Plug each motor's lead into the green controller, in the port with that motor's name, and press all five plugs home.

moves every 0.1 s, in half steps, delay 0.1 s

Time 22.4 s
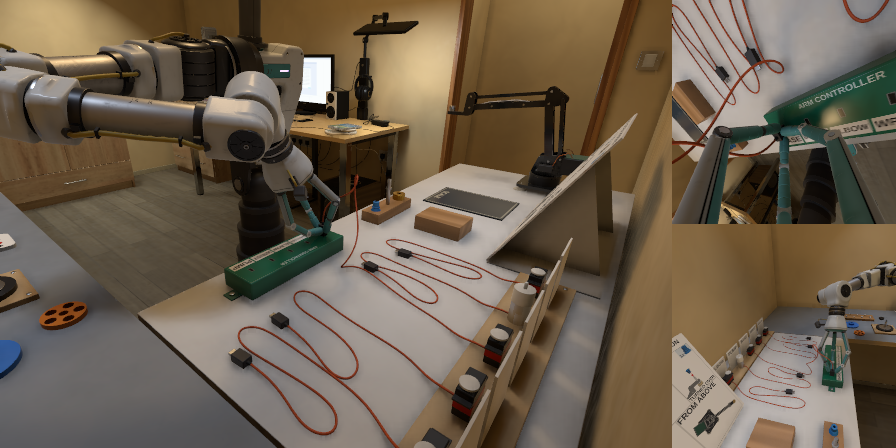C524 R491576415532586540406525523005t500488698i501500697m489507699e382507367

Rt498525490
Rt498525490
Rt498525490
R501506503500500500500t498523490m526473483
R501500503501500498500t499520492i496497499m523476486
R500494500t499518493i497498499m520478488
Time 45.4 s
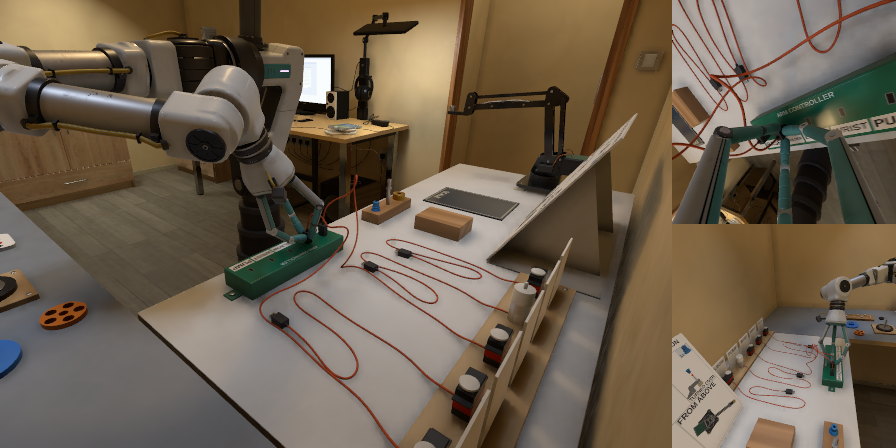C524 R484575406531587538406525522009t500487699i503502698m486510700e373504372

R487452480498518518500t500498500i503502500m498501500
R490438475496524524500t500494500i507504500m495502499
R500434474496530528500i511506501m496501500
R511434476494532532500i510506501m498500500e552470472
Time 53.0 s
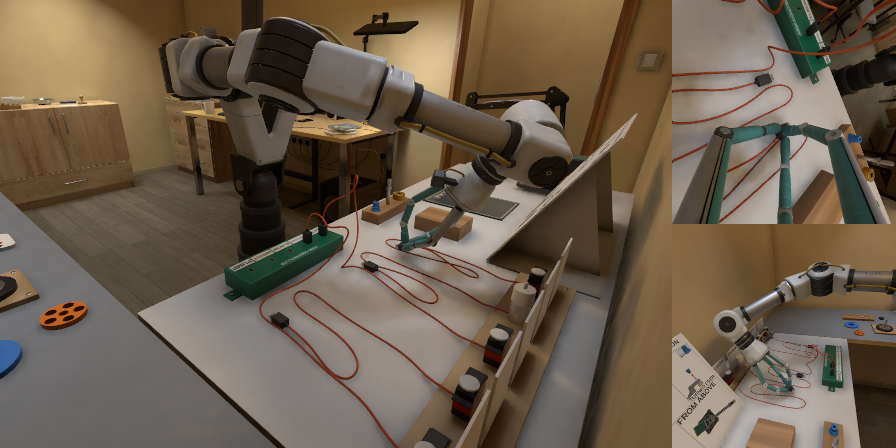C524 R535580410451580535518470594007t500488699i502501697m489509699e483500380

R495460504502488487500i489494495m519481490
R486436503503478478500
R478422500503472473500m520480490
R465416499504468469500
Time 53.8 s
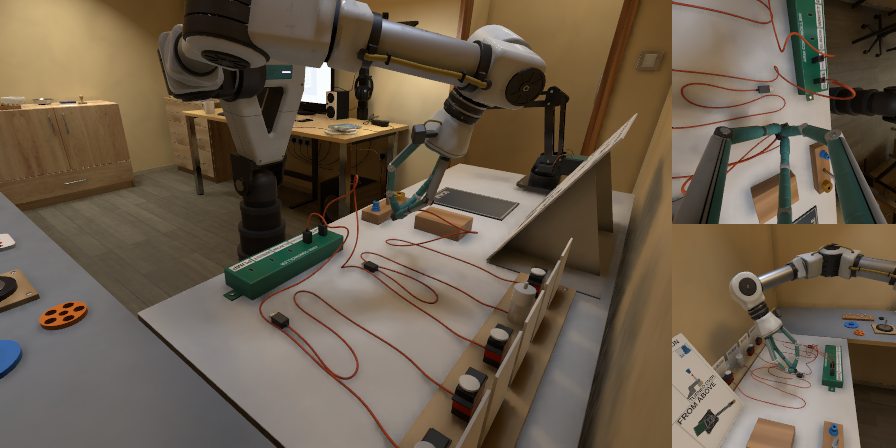C524 R528561409467590527483466593005t500489699i501501697m488508699e467486371

R427446490505466467500t499518493i491496497m520479489
R423454490505464467500
R419460488506464468500
R418468487506464468500t499518493i493496497m520478488
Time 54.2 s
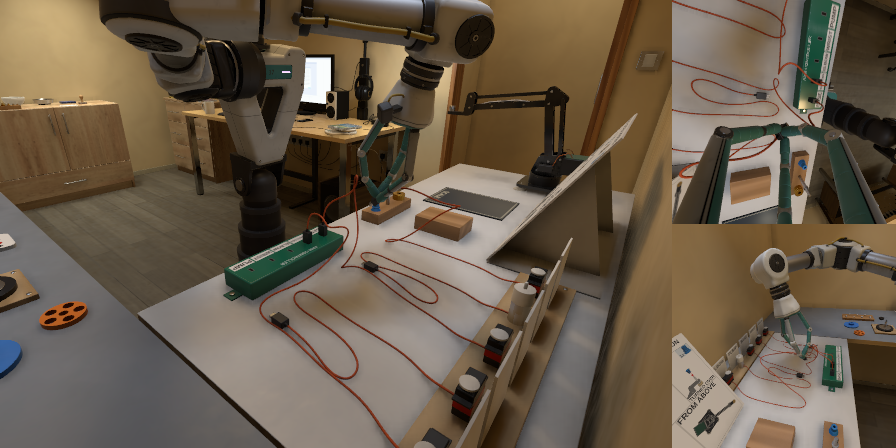C524 R517553406480595524458470586005t500489698i501501697m488508699e448482364

R414474484505466467500t499519492i491496496m521477487e364514478
R413482486505466467500t500517494i485491492m521486490e357518485
R413488486505466467500t500518493i484491491m523485489
R414498484505466467500t500517494i485492492m521486490
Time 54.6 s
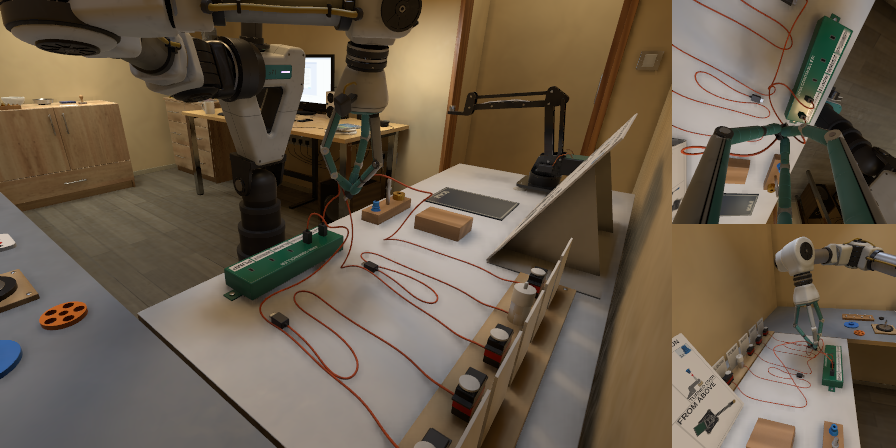C524 R503549403494597524437478574005t500489698i501501697m489509699e426484360

R417504484505466467500t500518494i484491492m522484490
R421512486505466467500t500520492i482489490m525482487
R424518488506466468500t500521492i480488489m527482487
R428528489506466468500t500523490i478487487m530480484
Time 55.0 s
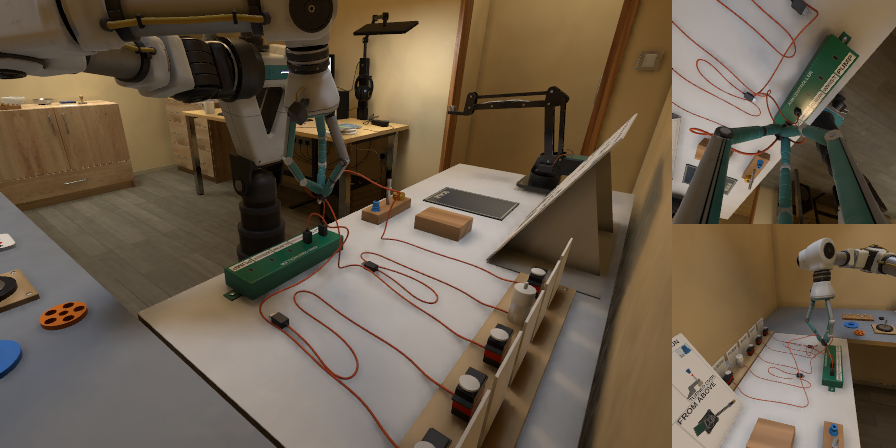C524 R491550401508596527420490560004t500489698i500500696m489509699e402490361

R436534489505464467500
R443542489505464467500m529480485
R451548491505466467500m529479485
R461554494504468469500
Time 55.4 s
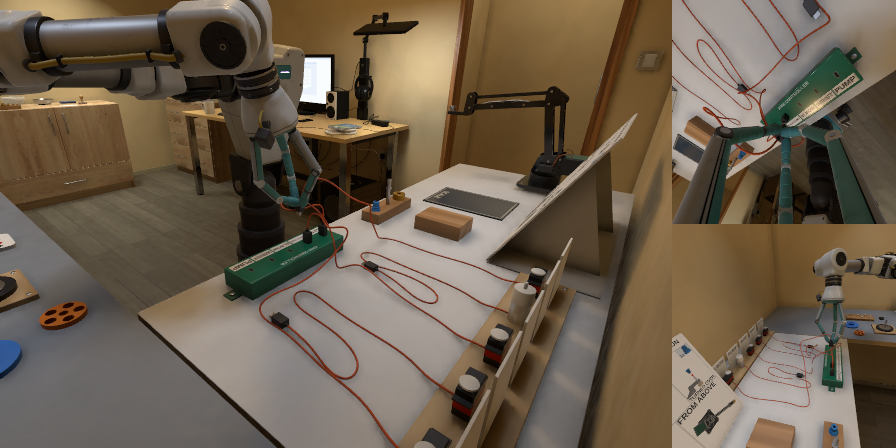C524 R481556399520592533409505542004t500490698i500501696m490510699e381499368

R470556495504470469500
R481550497503474473500
R489542498502480479500
R496532499500488488500
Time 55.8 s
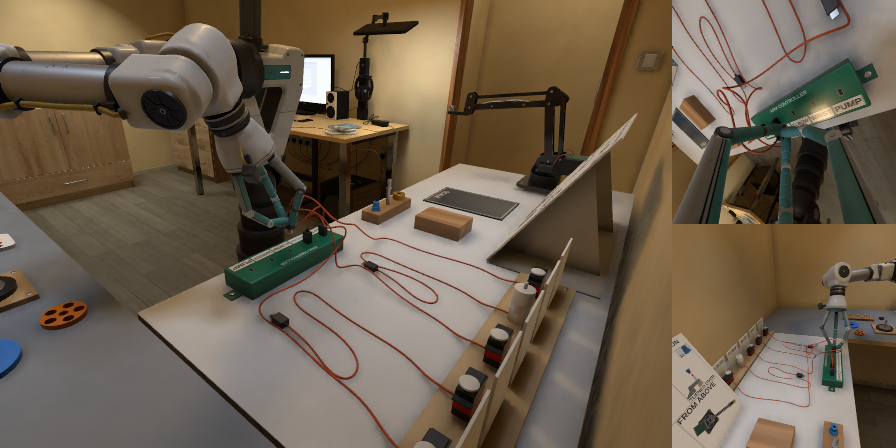C524 R476565398529587539406520527004t500490698i500501696m490510699e367504375

R499524502
R501516503
R501510503
hold
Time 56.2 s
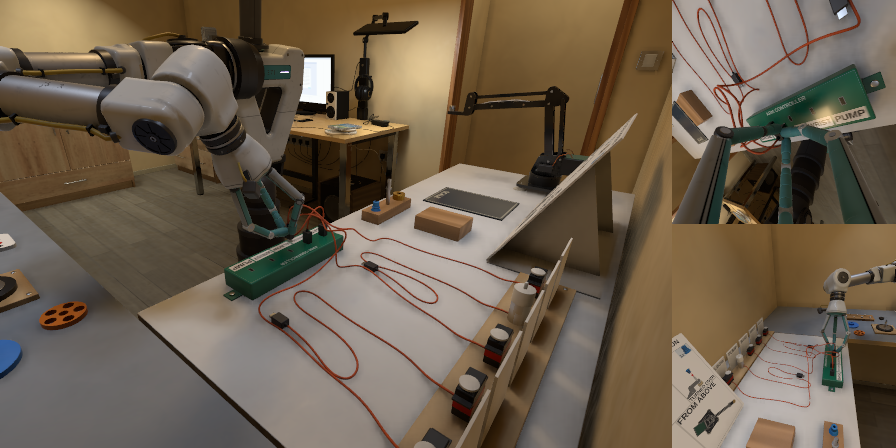C524 R476569398531586540405523523004t500490698i500501696m490510699e365505377

hold
hold
hold
hold
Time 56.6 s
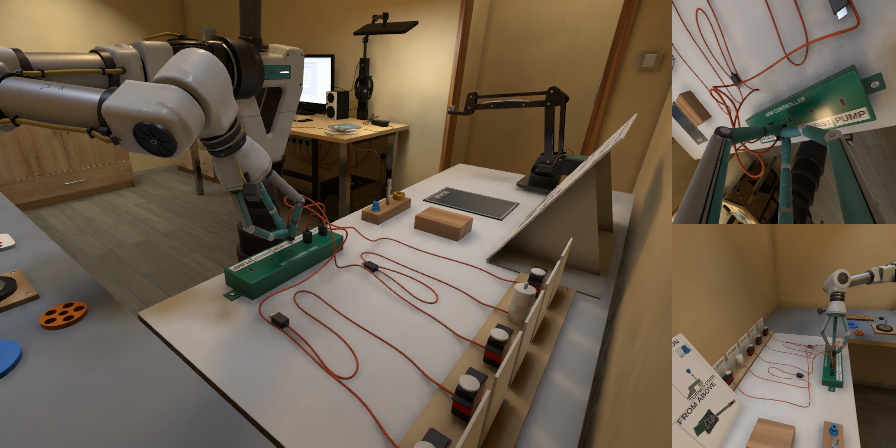C524 R476570398531586540406523523004t500490698i500501696m490510699e365505377

hold
hold
hold
hold
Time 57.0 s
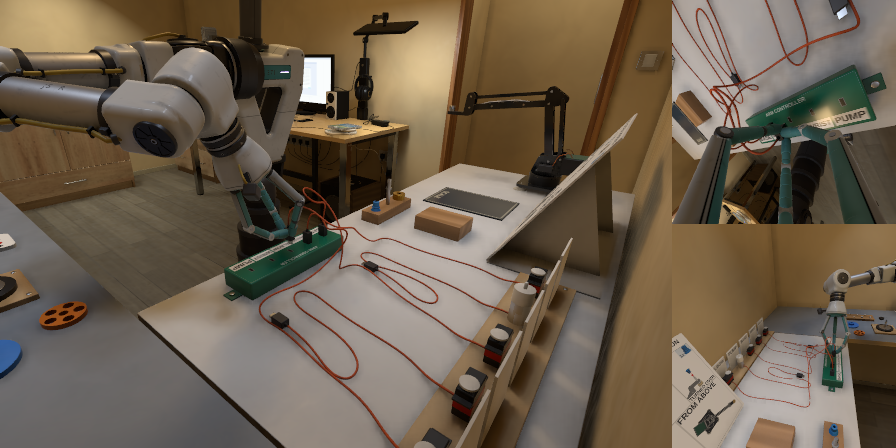C524 R476570398531586540406523523004t500490698i500501696m490510699e365505377

hold
hold
R503502502495498508500
R507508500489498517500
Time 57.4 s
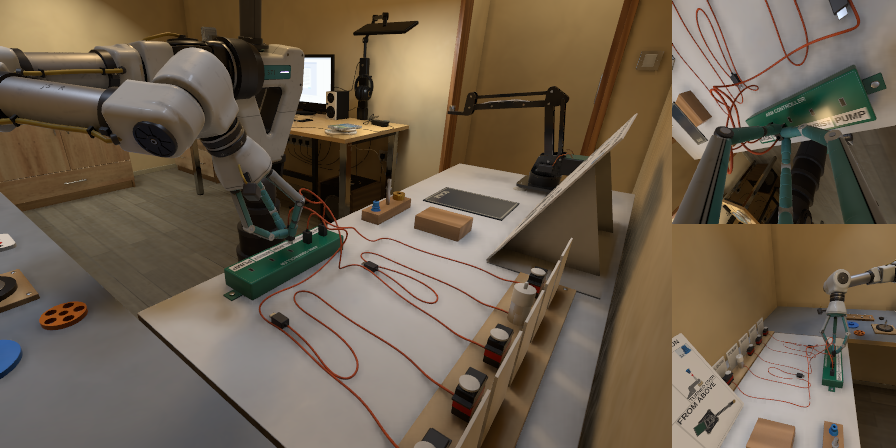C524 R476570398531586540405523523004t500490698i500501696m490510699e365505377

R507512500
R504514501493500510500
R501512506
R500510507
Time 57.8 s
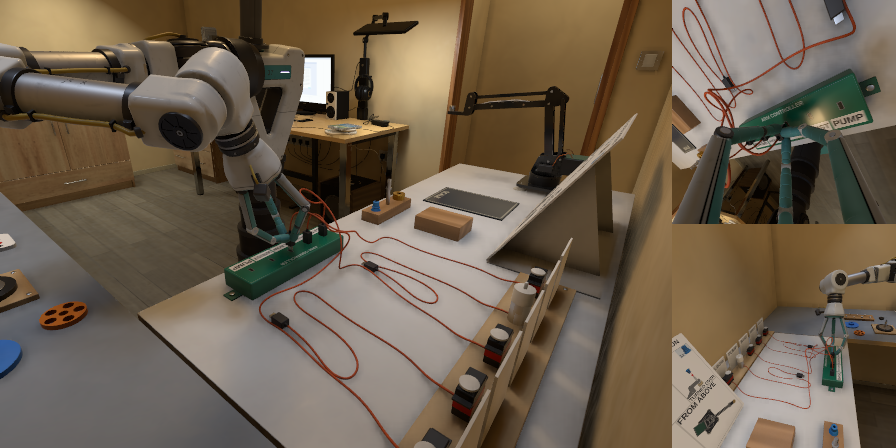C524 R477572397524590536404517522004t500490698i500501696m490510699e371504373

R503510507499500502500
R501510506
R501508506499500502500
hold
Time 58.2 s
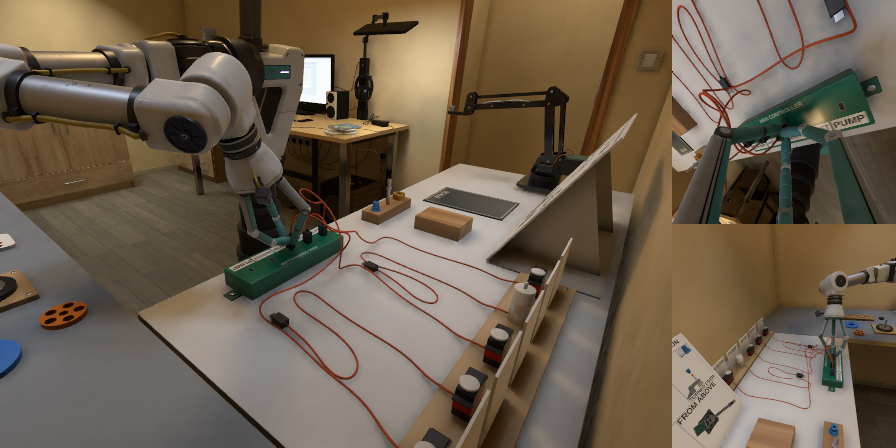C524 R477574398523590536404516522004t500490698i500500696m489510699e371504373

hold
hold
R499510504496500502500
R501514506
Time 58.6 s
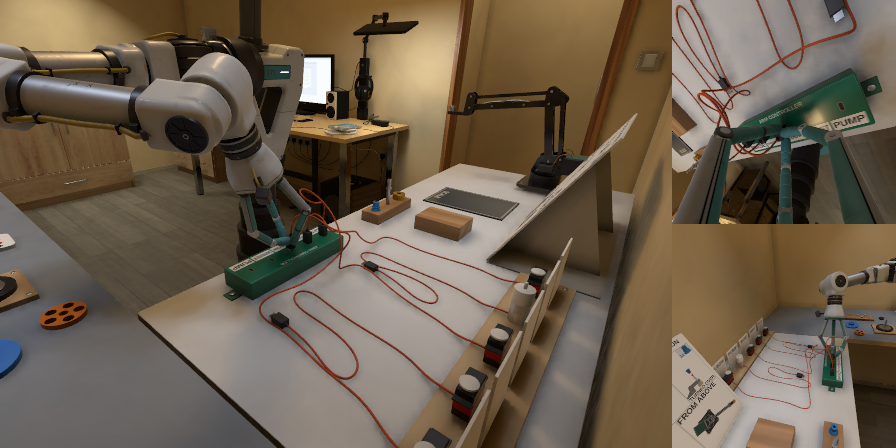C524 R477574398523591536404516522004t500490698i499500695m489510699e372504372

R501516506496500502500i480488489
R501516506
R501516503503500499500
R499516502508498496500i482488491m530479484
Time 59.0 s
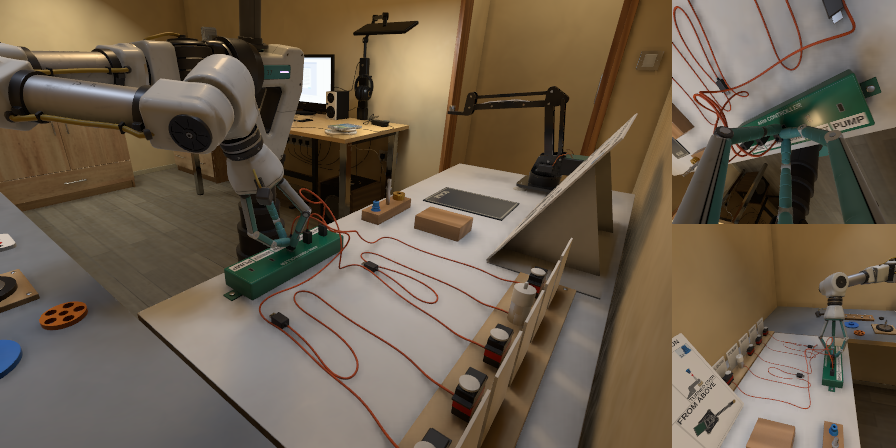C524 R477575397522591534404515522004t500492697i495500693m492509698e372504372

Rt500516494i492493496m516484490
Rt500509498i502499504m503490498
Rt500510497i504501504m501491499
R499498502t500492505i521511514m485500509
